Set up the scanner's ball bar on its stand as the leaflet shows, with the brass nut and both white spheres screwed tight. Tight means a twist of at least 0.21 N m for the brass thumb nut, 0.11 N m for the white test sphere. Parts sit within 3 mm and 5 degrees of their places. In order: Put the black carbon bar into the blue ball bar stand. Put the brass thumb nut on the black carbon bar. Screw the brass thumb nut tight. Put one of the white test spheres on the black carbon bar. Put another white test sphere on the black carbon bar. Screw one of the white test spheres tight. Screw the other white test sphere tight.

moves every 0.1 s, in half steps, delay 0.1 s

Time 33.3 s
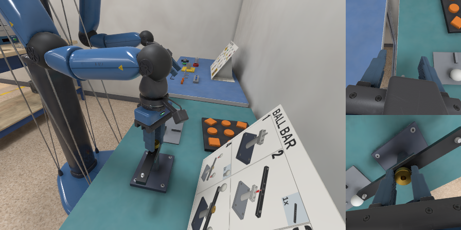C532 R490579336500600500443500418029e416524366 L509564467574566488472514405059e387530486

R500500500500500500492
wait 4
R500502500
hold
hold
R500502500500550500500
R500502500500600500500
R500502500500618500500
R500502500500618500500
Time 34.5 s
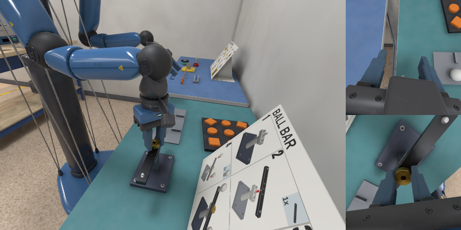C532 R490579336500600500407500463029e416524365 L509564467574566488472514405059e387530486

R500502500500618500500
R500502500500620500500
R500502500500620500500
R500502500500620500500
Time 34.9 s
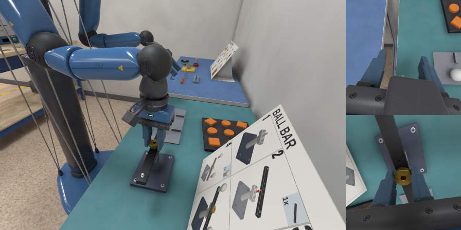C532 R490579336500600500413500550029e416524365 L509564467574566488472514405059e387530486

R500502500500618500500
R500502500500618500500
R500502500500618500500
R500502500500620500500
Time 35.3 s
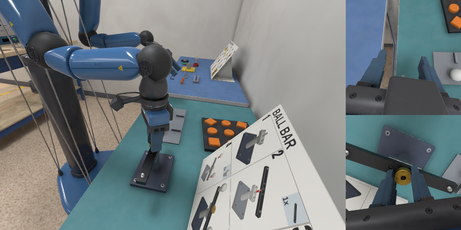C532 R490579336500600500485500599029e416524365 L509564467574566488472514405059e387530486

R500502500500620500500
R500502500500618500500
R500502500500618500500
R500502500500618500500
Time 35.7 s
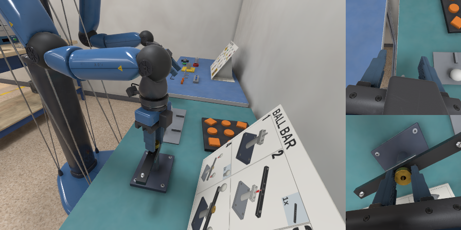C532 R490579336500600500568499573029e416525365 L509564467574566488472514405059e387530486

R500502500500618500500
R500502500500618500500
R500502500500618500500
R500502500500620500500
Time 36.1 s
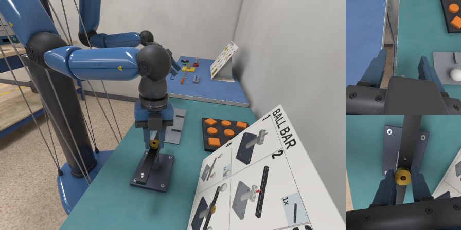C532 R490579336501600500600499493029e415525366 L509564467574566488472514405059e387530486

R500502500500620500500
R500502500500618500500
R500502500500618500500
R500502500500618500500
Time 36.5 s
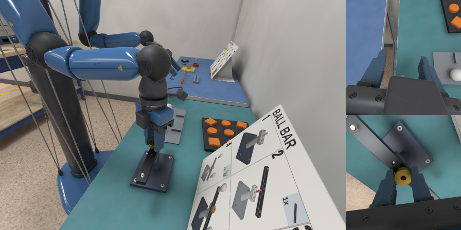C532 R490579336500600500556499417029e415525366 L509564467574566488472514405059e387530486

R500502500500618500500
R500502500500610500510
R500502500500570500509
hold
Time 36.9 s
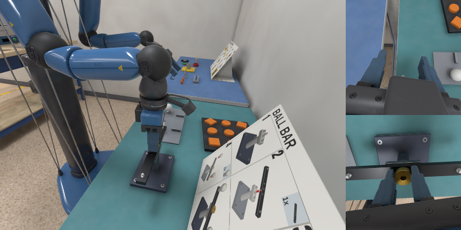C532 R490579336500600499486499401029e416525366 L509564467574566488472514405059e387530486

hold
hold
hold
hold
hold
